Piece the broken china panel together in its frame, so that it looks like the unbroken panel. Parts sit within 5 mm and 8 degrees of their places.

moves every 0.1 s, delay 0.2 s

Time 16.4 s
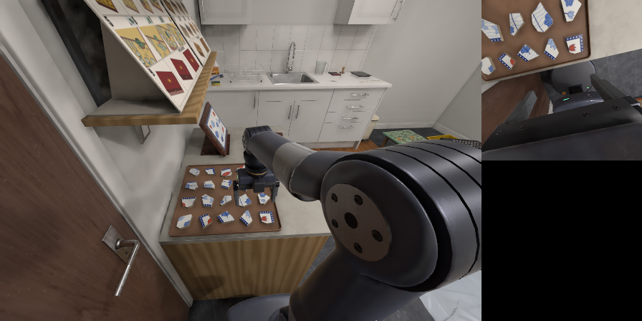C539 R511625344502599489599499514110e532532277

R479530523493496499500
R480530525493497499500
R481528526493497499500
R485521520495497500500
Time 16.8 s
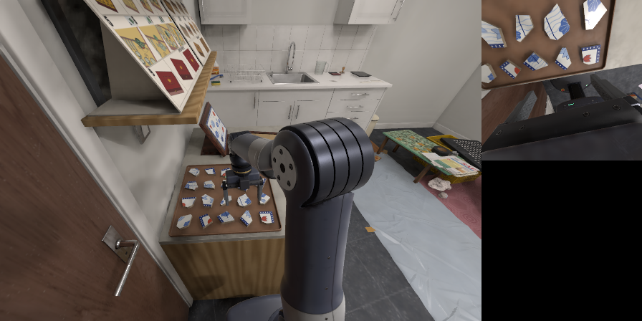C539 R502638355505597478598499519110e524539298

R490513513497498500500
R496504505
hold
hold
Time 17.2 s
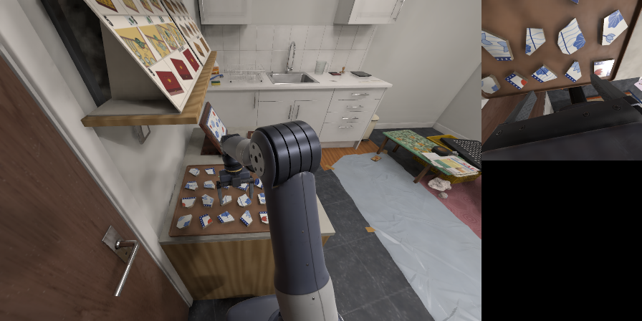C539 R497644361507596473597499523110e519546308

hold
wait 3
R502499499
hold
R501499499
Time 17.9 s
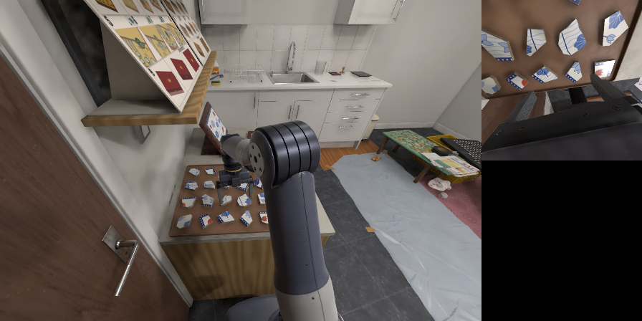C539 R497644361507596473597500522110e519546308

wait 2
R501499506500501500500
R503499514502503500500
R506501526504506500500
R508501536505508500500
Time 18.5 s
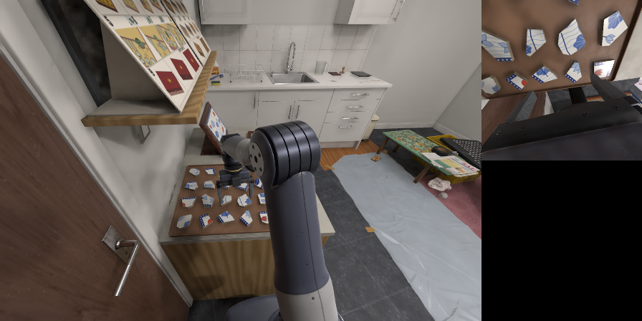C539 R497644363506596473598499521110e519547310

R510500543506509500500
R511498544506508501500
R511496544506508501500
R509496545507509500500
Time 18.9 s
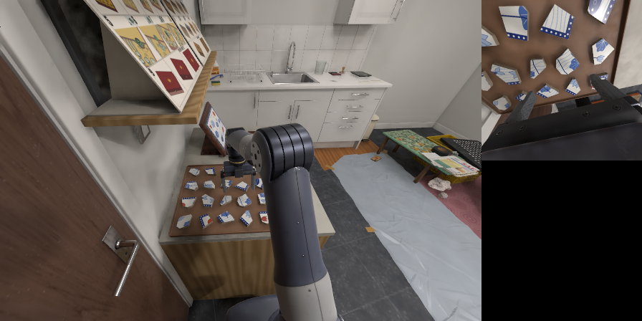C539 R501644379503598480600498509110e521553318

R508498544507509500500
R508500543506509500500
R509500542506509500500
R508499541507508500500
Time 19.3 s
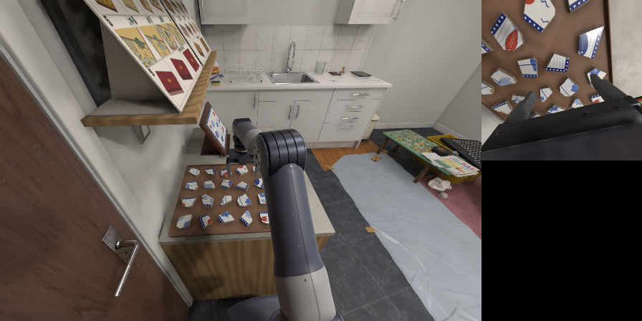C539 R504643399501599488600499496110e522562328

R506498530505506500500
R504498517503504500500
R502499506
R501499501
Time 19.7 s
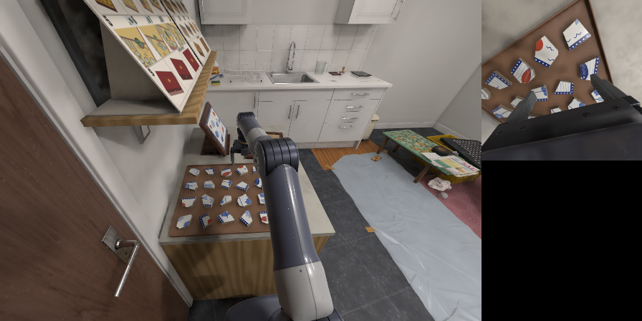C539 R507643415500600496599499485110e523571335

hold
hold
R487502492498499501500
R473505485494497501500
R464507482492496501500
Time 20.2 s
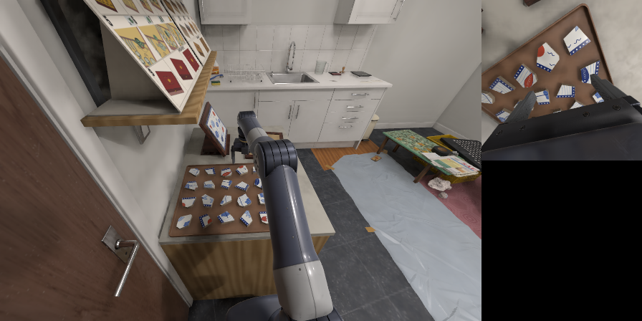C539 R507643415500600496599499484110e522571335

R462507482491497501500
R464505482492497501500
R471504484493497501500
R484501490
